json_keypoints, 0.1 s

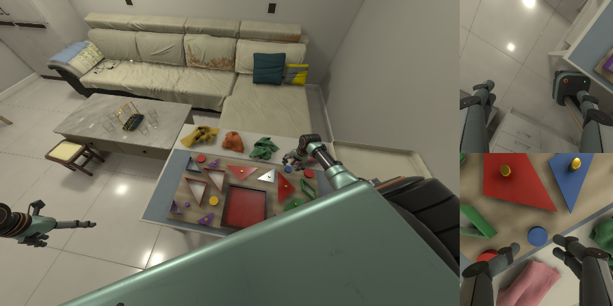R 409 -514 849, 2 1 -100, 87 50 3, 52, tips 0 -35 145, 12 34 147, -12 34 147. L 380 491 1029, 0 0 -100, 0 -100 0, 126, tips 0 75 145, 12 -74 147, -12 -74 147. Base. Head -20 56. Camera 119 -24 1635, 53 -19 -83, -34 -94 0
{"right": {"points": [405.8, -515.1, 968.9, 377.6, -531.4, 848.0, 439.5, -495.7, 849.9], "thumb": [0.0, -34.8, 145.4], "index": [11.5, 33.8, 146.6], "middle": [-11.5, 33.9, 146.6]}, "left": {"points": [380.5, 490.9, 1149.2, 380.2, 417.6, 1029.3, 380.3, 563.7, 1029.1], "thumb": [0.0, 75.1, 145.4], "index": [11.5, -74.1, 146.5], "middle": [-11.5, -74.1, 146.5]}, "base": [0.0, 0.0, 0.000], "head": [-0.349, 0.976]}

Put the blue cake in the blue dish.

{"right": {"points": [405.6, -514.4, 959.2, 377.6, -530.9, 838.3, 439.3, -495.2, 840.2], "thumb": [0.0, -34.9, 145.3], "index": [11.5, 33.9, 146.5], "middle": [-11.5, 34.0, 146.5]}, "left": {"points": [380.8, 490.8, 1149.2, 380.5, 417.5, 1029.4, 380.6, 563.6, 1029.1]}}
